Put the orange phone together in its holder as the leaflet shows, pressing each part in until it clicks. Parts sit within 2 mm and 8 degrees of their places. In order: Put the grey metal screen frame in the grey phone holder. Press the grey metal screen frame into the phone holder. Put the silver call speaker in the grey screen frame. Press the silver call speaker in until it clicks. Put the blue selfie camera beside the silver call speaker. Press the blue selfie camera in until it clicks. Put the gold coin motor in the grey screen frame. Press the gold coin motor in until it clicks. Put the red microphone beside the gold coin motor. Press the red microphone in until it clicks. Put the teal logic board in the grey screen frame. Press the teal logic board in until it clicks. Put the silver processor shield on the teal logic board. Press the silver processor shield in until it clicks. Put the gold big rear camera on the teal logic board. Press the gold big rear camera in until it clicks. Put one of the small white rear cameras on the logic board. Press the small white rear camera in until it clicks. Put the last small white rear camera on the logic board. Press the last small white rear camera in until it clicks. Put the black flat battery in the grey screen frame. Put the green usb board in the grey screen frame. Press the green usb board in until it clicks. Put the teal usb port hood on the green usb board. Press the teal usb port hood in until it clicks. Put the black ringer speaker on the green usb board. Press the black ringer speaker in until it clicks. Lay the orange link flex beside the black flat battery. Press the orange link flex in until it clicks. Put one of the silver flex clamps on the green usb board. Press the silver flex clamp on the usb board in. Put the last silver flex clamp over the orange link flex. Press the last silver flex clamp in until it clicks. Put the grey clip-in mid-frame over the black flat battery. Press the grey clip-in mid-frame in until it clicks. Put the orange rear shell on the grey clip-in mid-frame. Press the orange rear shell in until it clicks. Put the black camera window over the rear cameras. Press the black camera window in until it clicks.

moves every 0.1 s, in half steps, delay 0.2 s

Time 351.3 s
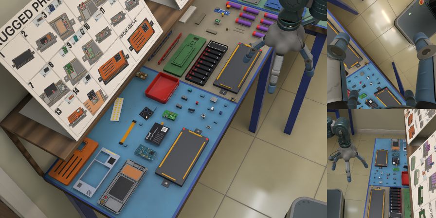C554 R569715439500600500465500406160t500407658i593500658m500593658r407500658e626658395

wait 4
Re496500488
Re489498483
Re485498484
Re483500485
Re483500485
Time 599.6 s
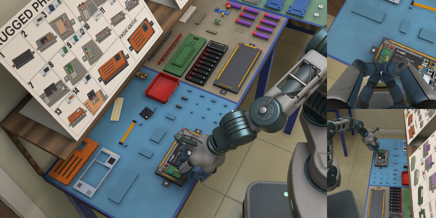C554 R501749374450586505568536563004t500491657i510500658m500514658r485500658e589666406

R500500500
hold
R496500500502506499500
R483498501502516499500
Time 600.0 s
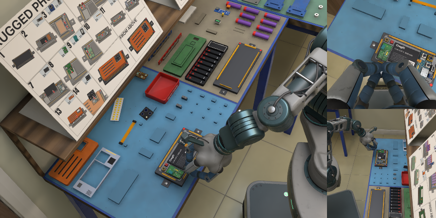C554 R503749374450586505569536563004t500491657i510500658m500514658r485500658e590665406

R466502501500530500500
R451512503500544500500
R450518504500546500500
R464520502500538500500e454536454
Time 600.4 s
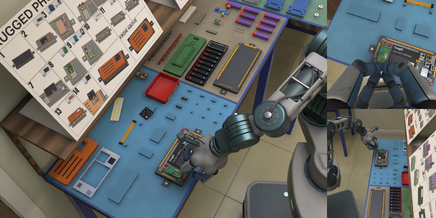C554 R499749375451587512576535555004t500491657i510500658m500514658r485500658e585667403

R481518501501526502500e478536464
R494510500e492520482
Re500506494
R501500502500500500500
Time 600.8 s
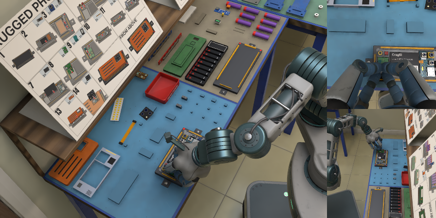C554 R492753376457587525588535531004t500491657i510500658m500514658r485500658e575674394

hold
hold
R499504498
R499510498
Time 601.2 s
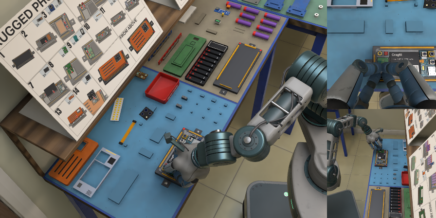C554 R491753376457587525589535530004t500491657i510500658m500514658r485500658e575675393

R500512500e502510495
R500508500
R500504500
R500506500
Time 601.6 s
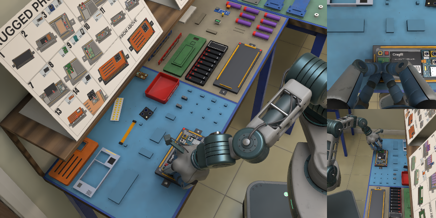C554 R491755376457587525589535530004t500491657i510500658m500514658r485500658e575676392

R501504502
R501504502
R501506502
R502506499
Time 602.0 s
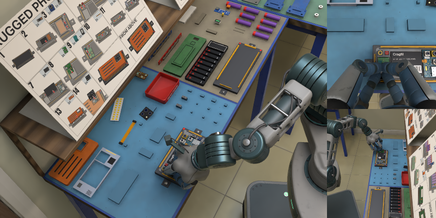C554 R491755375457587525589535530004t500491657i510500658m500514658r485500658e575676392

R500506500
hold
R500508500
Re503508497
R500504500t500503498i494500496m500492496r508500496
R500500500t500496499i502500498m500499498r502500498
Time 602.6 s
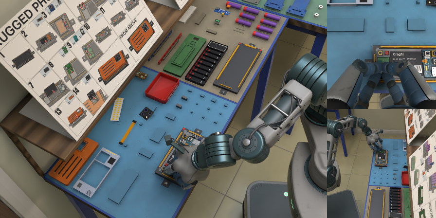C554 R491756375457587525588536530004t500491657i510500658m500513658r485500658e575676392

R500494500t500492500i507500500m500504499r498500499
R500488500
R500482500t500484501i516500501m500517500r484500500
R500480500t500486500i515500500
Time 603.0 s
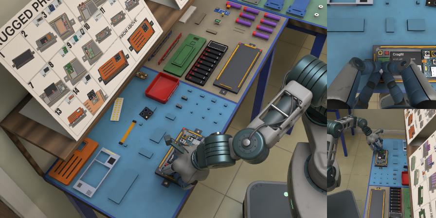C554 R491755375457587525589535530011t500485657i514500657m500515657r484500657e575677392

R500482500m500511500r489500500
R500488500t500496500
hold
hold
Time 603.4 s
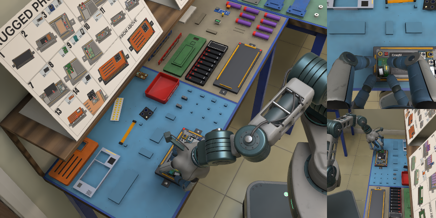C554 R491751375457587525589535530040t500470657i529500657m500530657r470500657e576676392

hold
R506494498500498500500t500512500i488500500m500489500r512500500
R514490496500494500500
R525488492500490500500t500506500i495500500m500494500r505500500
R532490489500488500500t500506497i490500496m500490496r510500496
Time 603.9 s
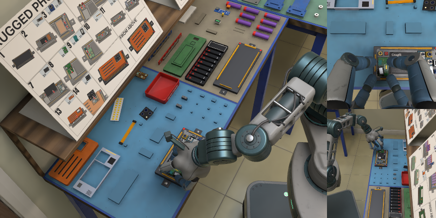C554 R492750375457587525588535531031t500476658i525500658m500526658r475500658e576675393

R535492485500486500500t500502500i497500500m500497500r503500500e527478517
R534498488500486500500t500506498i492500497m500492497r508500497e521478519
R527502491500490500500t500510495i486500493m500487493r514500493e515484515
R518502492500494500500t500499501i502500501m500502501r498500501e508490509
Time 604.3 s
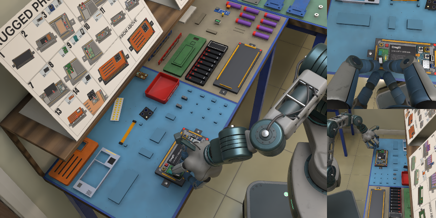C554 R499748372454586520585536540015t500483657i517500656m500517656r483500656e582672395

R509502496m500505503
R502502499
Rr497500502
Rm500501501
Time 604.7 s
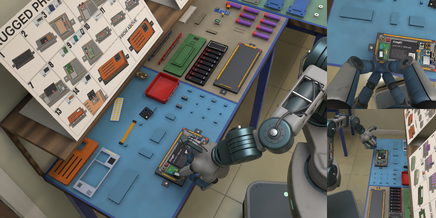C554 R502749371453586519583536543014t500483657i516500656m500516656r484500656e585669398

R498500501
R485504506499498498500
R470510511
R461512516500498500500
R462514514
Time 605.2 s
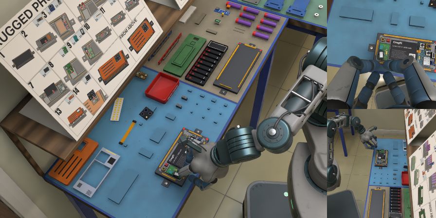C554 R501749371454587518583535543016t500483658i518500657m500518657r482500658e584669398

R466516512
R470520511
R482516508
R494512502
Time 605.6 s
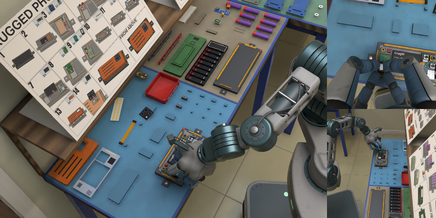C554 R493752375454587518583535544016t500483658i518500657m500518657r482500658e579671397

R500508500
R500506500
hold
hold
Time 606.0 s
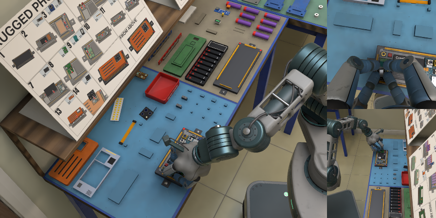C554 R491755375453587518583535544016t500483658i518500657m500518657r482500658e577672397

hold
Rt500505500i496500500m500495500r505500500
hold
Rt500505500i496500500m500495500r505500500
Rt500505500i496500500m500495500r506500500
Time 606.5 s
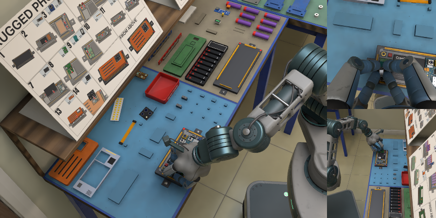C554 R491755376453587518582535544012t500485658i516500657m500516657r484500658e577672397

Rt500505500i496500501m500500499r501500500
R500502500t500506500i496500500m500500499r500500499
Ri494500500
Ri493500499
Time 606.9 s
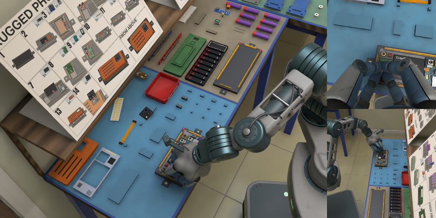C554 R491755375453587518582535544006t500490658i513500658m500514658r486500659e577672397

Rt500505497i494500497m500495498r508500497
Rt500508494i489500493m500490495r513500494
Rt500508495
hold
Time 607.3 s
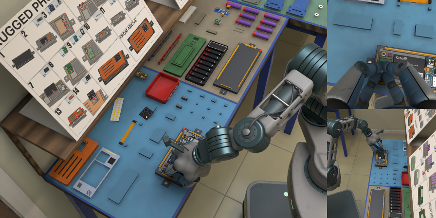C554 R491756375453587518582535544004t500491659i511500659m500514658r486500658e577672397

hold
R500496500
R502490499
R510482498
R523474492
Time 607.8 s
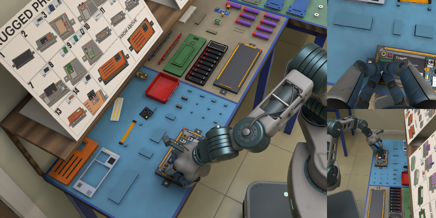C554 R491755375453587518582535544004t500491658i511500658m500515658r486500658e577672397

R549472482
R564476473
R547486482
R517496493
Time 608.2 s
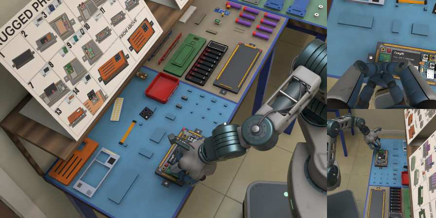C554 R496750373453587518582536544004t500491658i511500658m500515658r486500658e581670398

hold
hold
hold
R472504512500510500500
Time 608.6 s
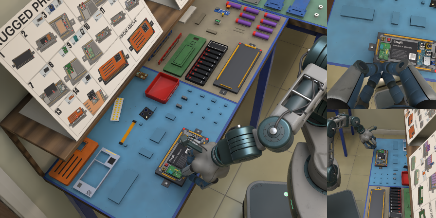C554 R502749371453587518582536544004t500491658i511500658m500515658r486500658e584669398

R448508520500518500500
R445520519500520500500
R459526515500518500500e461528475
R478518509500512500500e480522483
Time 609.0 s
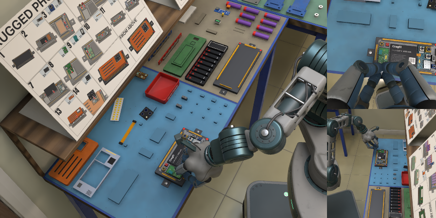C554 R497749373455587521585535538004t500491658i511500658m500515658r486500658e580670396

R493506505
R500500500
hold
hold
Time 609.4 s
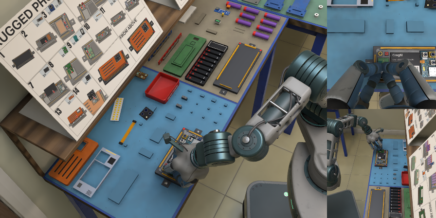C554 R491753376458587525589535531004t500491658i511500658m500515658r486500658e574674393

hold
R500504500
R499510498
R500510500e502512495
R500508500
